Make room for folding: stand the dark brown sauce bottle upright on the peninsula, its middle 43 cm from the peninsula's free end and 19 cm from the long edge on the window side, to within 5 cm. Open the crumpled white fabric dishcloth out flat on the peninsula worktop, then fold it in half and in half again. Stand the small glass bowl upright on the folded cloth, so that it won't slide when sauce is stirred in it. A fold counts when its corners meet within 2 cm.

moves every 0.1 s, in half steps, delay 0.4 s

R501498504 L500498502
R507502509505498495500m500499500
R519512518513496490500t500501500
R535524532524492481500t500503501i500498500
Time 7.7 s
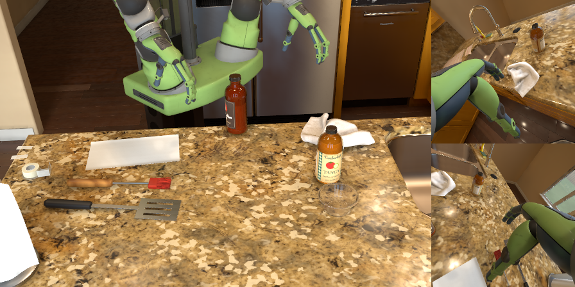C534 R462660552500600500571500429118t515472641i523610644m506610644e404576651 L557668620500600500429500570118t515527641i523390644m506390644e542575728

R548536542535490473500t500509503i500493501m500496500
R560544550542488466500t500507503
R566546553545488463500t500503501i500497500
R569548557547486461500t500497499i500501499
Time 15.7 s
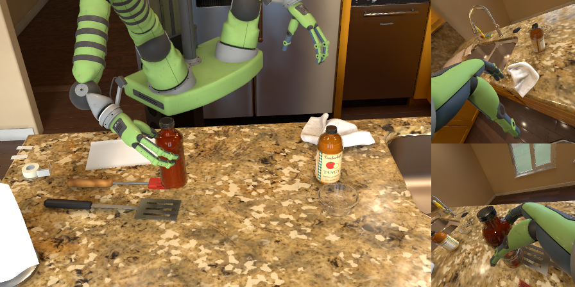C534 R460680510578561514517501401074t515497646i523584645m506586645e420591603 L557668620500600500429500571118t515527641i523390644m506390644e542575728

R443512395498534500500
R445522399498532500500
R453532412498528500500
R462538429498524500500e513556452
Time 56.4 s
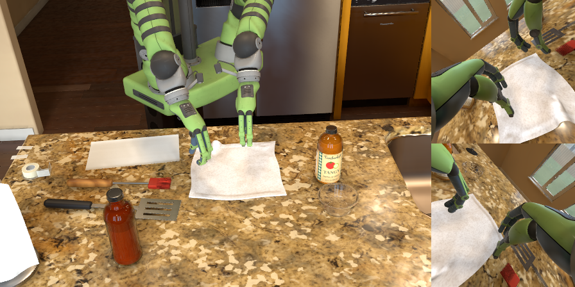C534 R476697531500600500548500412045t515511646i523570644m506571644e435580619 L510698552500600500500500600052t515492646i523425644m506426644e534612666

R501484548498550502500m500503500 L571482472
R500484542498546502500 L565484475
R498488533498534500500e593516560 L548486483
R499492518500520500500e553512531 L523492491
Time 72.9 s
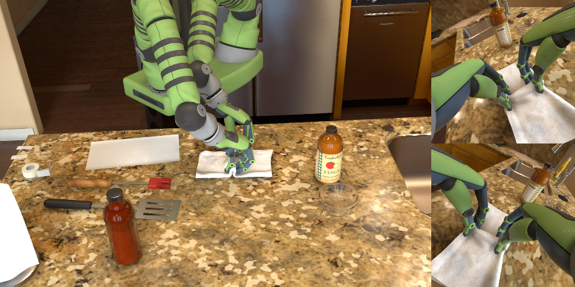C534 R501716538499598521600500508012t515521647i524548644m507548645e448603589 L502716558497598479401500517010t515480647i524456645m506452644e489622663

Rt501516500 Li496511495
Lm500506497
hold
hold
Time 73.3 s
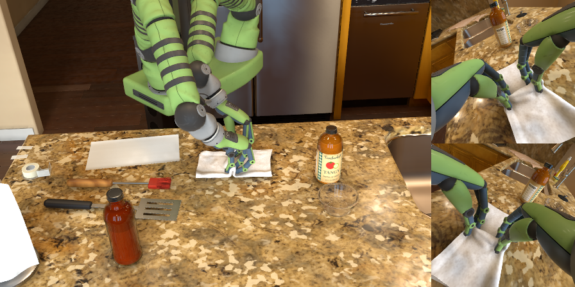C534 R501716538498598521600500508009t515523647i524545644m506549644e448603589 L502716558496598479401500517008t515478647i524457644m506453644e489622663

R490484501 L493486505
R484464502 L487466506
R476434503 L477436507t501484500
R470410504 L471412508
R466398505 L467400507
R462398503 L462400505
R460404504 L460406506
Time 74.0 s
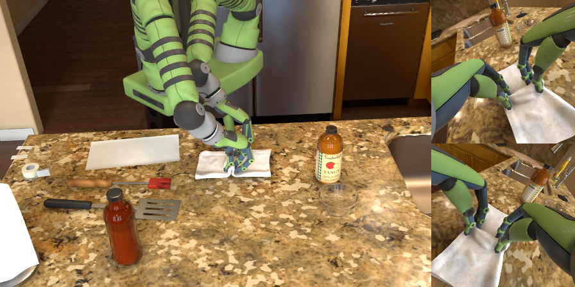C534 R499713538498598521600500508009t515523647i524545644m506548644e446601591 L500713558496598480401500517007t515477647i524457645m506453643e488620664

R458410502 L458412506
R456420504 L458422506
R456432504 L458436506
R460454504 L462458505
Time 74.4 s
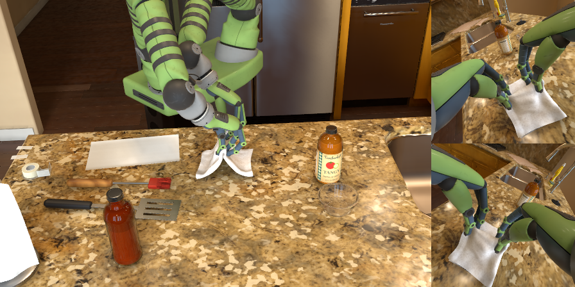C534 R494699539499598521600500508009t515523647i524545644m506548644e441595597 L495699559497598480401500517007t515477647i524457645m506453643e488616667

R468476502 L469480506
R482502501 L484506504
R500520500 L501522504
R520534501e522510485 L523536503
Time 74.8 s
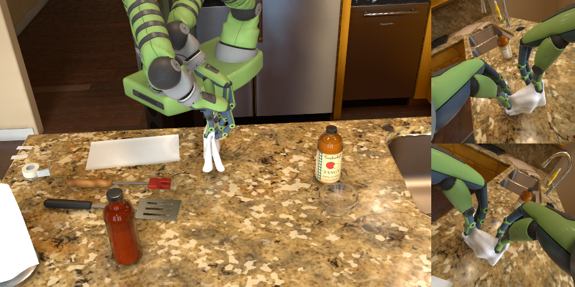C534 R487685539499598521600500508009t515523647i524545644m506548644e435590603 L488685559497598480401500516007t515477647i524457645m506453643e486614669

R536538501 L539540503
R554540498498500500500 L557542502
R568542499 L571544500
R578544497 L581546501
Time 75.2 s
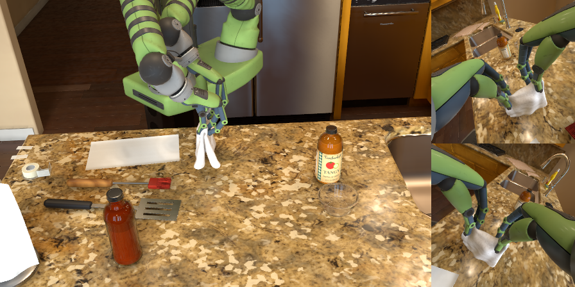C534 R483684539499598521600500508009t515523647i524545644m506548644e434590603 L484684559497598480401500517007t515477647i524457645m506453643e484615669

R583546499 L587548500
R583552499 L585554500e540502484
R579556499 L581558501
R576560497 L579562501
